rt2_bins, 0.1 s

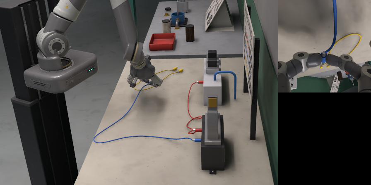R 321 314 70, -14 58 -80, -99 0 17, 6, tips 0 -17 158, 30 96 176, 0 12 160, -30 96 176. Base. Camera 1384 -1234 962, -53 72 -45, 83 55 -8

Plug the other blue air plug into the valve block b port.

0 134 139 129 130 134 107 255 128 129 127 128 127 128 128 127 127 128 128 128 128 128 128
